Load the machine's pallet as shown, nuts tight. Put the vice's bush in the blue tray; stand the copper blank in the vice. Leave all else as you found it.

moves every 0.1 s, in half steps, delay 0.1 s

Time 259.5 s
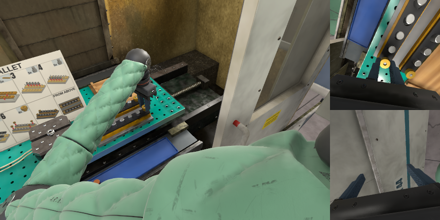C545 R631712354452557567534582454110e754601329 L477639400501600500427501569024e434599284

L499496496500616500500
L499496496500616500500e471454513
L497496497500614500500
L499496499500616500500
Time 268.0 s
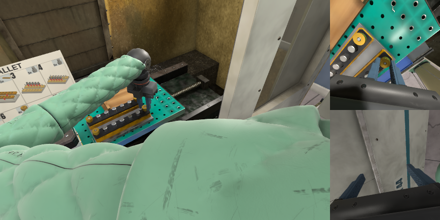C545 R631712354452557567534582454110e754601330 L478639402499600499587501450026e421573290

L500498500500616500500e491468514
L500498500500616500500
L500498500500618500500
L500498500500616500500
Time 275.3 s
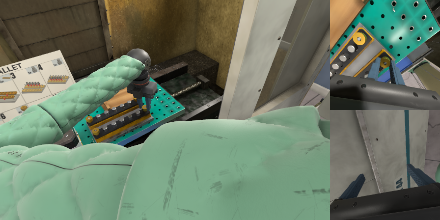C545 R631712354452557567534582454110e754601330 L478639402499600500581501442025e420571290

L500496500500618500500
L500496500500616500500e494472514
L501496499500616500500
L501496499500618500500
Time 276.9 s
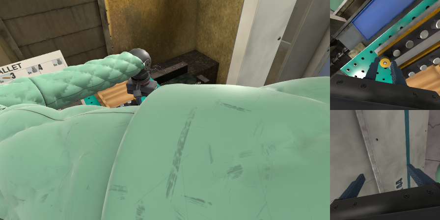C545 R631712354452557567534582454110e754601329 L478639400501600500405501530031e416553296

L500498497500456500500e501506501
L500496497501416499500
L502498496500396500500
L502498496500390500500e506522497
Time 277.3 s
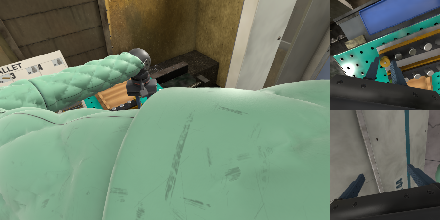C545 R631712354452557567534582454110e754601329 L479639400501600501402501481031e416556295

L500498497500390500500
L499496499500390500500
L500498497500390500500
L499498499500394500500e507522499
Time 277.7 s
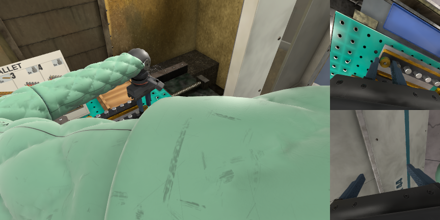C545 R631712354452557567534582454110e754601329 L479639401500600501437501423031e417559294

L500498497500392500500
L499496499501392501500
L500498497500388500500
L500498497500390500500e508526500
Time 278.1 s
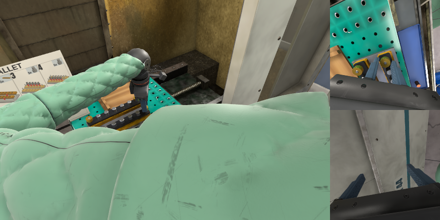C545 R631712354452557567534582454110e754601329 L479639402499600501510501401031e418564292

L501498499500392500500
L500498497500392500500
L500498497500390500500
L500498497500390500500e513528499
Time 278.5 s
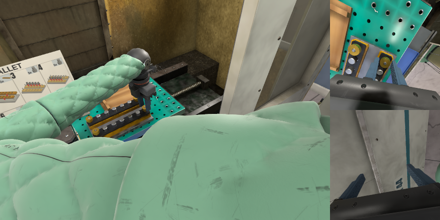C545 R631712354452557567534582454110e754601330 L478639403499600500584501445031e420572290

L500498497500392500500
L499496499500390500500
L500500497500388500500
L500498497500392500500e513528499
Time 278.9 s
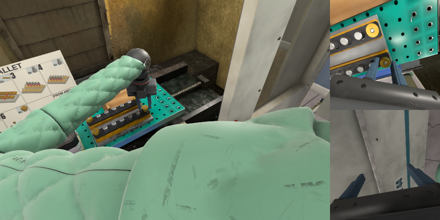C545 R631712354452557567534582454110e754601329 L477639403499600499598501521031e422578288

L500498497500392500500
L500496497500390500500
L500498497500390500500
L499498496500388500500e518534496
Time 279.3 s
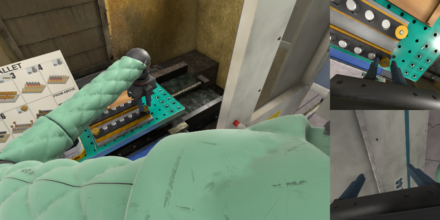C545 R631712354452557567534582454110e754601329 L477639402500600498562501578031e424582287

L500498497501390501500
L500496497501390501500
L501498499500390500500
L499498499500398500500e523536501
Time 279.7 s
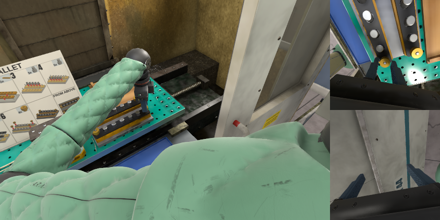C545 R631712354452557567534582454110e754601329 L477639401501600499488501599031e428590285

L500498497500436500500
L500498497500474500500
hold
L499498499500500500469
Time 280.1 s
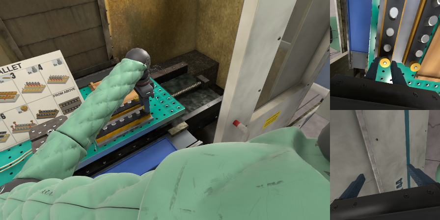C545 R631712354452557567534582454110e754601330 L477639400501600499451501587031e431595285

hold
hold
hold
hold
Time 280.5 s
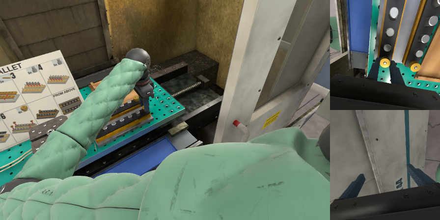C545 R631712354452557567534582454110e754601329 L477639400502600499451502587025e431595285

hold
L500496497501546501500
L500496497501592501500
L500496497500614500500e476456512
L500496497500616500500
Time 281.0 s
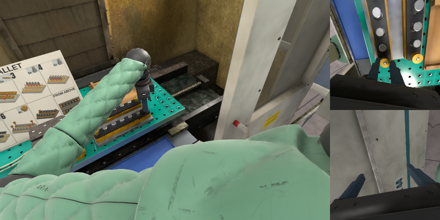C545 R631712354452557567534582454110e754601330 L477639401501600499501501600025e428590286

L499496499500616500500
L499496499500616500500e481462512
L499498499500614500500
L499498499500614500500
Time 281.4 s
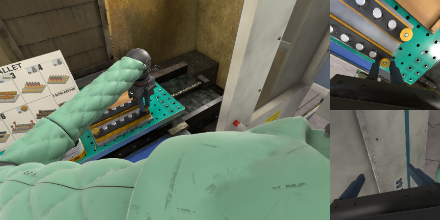C545 R631712354452557567534582454110e754601330 L477639402500600498574501567025e424582288

L499498499500614500500e486464511
L499496499500614500500
L499498499500614500500
L499498499501618499500
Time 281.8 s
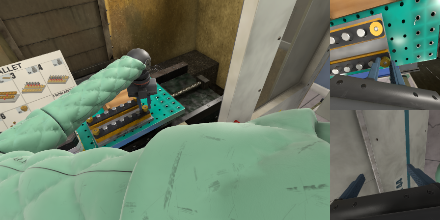C545 R631712354452557567534582454110e754601329 L478639402499600499600501490025e421575289

L499498499501614499500e490468512
L500498497500614500500
L500498497500614500500
L500498497500616500500
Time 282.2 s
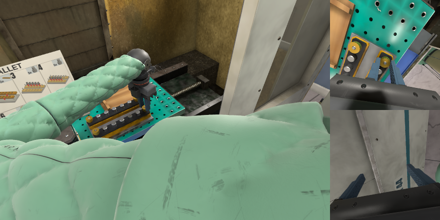C545 R631712354452557567534582454110e754601329 L479639402499600500561501421025e419569291

L500498497500616500500e494472514
L500498497500614500500
L500498497500618500500
L500498497500618500500
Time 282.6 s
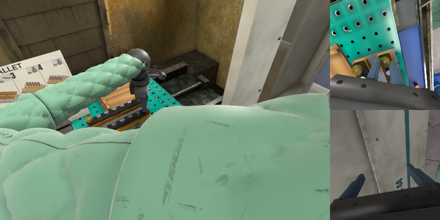C545 R631712354452557567534582454110e754601329 L479639401500600501484501401025e418563292

L500498497500620500500e495472515
L500496497501618501500
L500496497500618500500
L500496497500610500500
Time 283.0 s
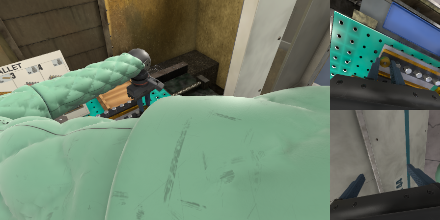C545 R631712354452557567534582454110e754601329 L479639401500600501422501438026e417559294

L500496497501572499500
hold
L499496496500508500500
hold
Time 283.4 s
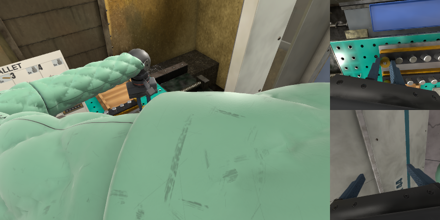C545 R631712354452557567534582454110e754601329 L479639400501600501404501474025e416556295

L499496499500504500515
L499496499500504500507
hold
hold
L500498497
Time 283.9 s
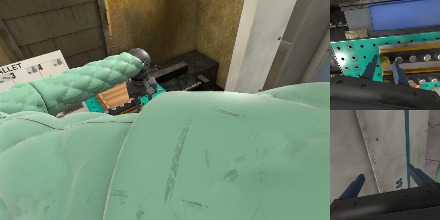C545 R631712354452557567534582454110e754601329 L478639400501600501403501475032e416556295

hold
L500494497500498500500
L499484496500494500500
L494470494500486500500e497484503
L488460487500460500500
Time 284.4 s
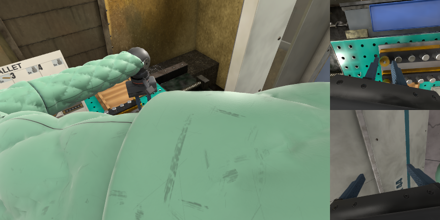C545 R631712354452557567534582454110e754601329 L478636400501600501404501471032e415555294

L479456481500432500500
L468464472500412500500
L460472472500400500505
L458482471500394500500e490502460
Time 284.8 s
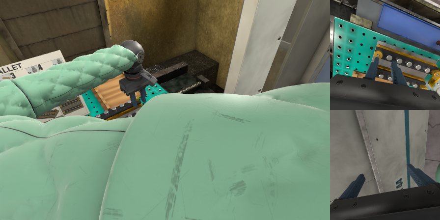C545 R631712354452557567534582454110e754601329 L473629396500600501436501423032e413554286

L458488471500392500500e492504463
L460492472500392500497e492506460
L461494471500394500500e495508463
L464496471500394500500e495508463
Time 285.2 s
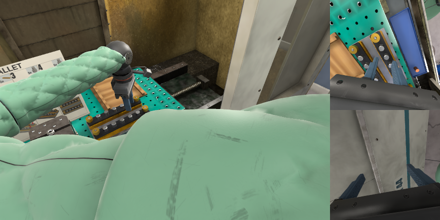C545 R631712354452557567534582454110e754601329 L464628392499600501508501400034e411554277

L465498472500392500500e498510469
L465500472500392500500e498510469
L467500474500394500500e498508469
L465502472500392500500e499510470
